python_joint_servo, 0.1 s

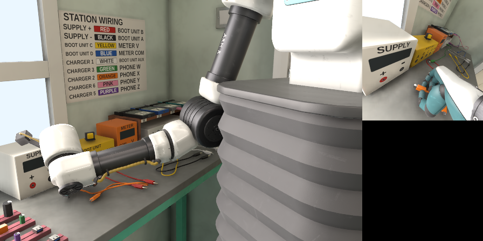R joints 10 9 72 -34 -98 132, 366 -436 3, 14 -25 -96, -64 -76 10, 0, tips 18 35 106, 19 55 109, 7 43 65, -10 41 58, -21 40 53. Torso joints 434. Base. Camera 430 327 361, -43 -88 -23, -90 44 0
arm.servo_j([0.167, 0.152, 1.255, -0.595, -1.704, 2.309])
arm.gripper.move(0.000)
arm.move_thumb(0.018, 0.035, 0.106)
arm.move_index(0.019, 0.055, 0.109)
arm.move_middle(0.007, 0.043, 0.065)
arm.move_ring(-0.010, 0.041, 0.058)
arm.move_little(-0.021, 0.040, 0.053)
torso.move(0.434)
base.move(0.000, 0.000, 0.000)

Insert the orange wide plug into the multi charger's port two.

arm.servo_j([0.050, 0.139, 1.404, -0.655, -1.539, 2.107])
arm.move_thumb(0.018, 0.038, 0.104)
arm.move_index(0.020, 0.050, 0.106)
arm.move_middle(0.007, 0.044, 0.064)
arm.move_ring(-0.010, 0.042, 0.057)
arm.move_little(-0.021, 0.041, 0.052)
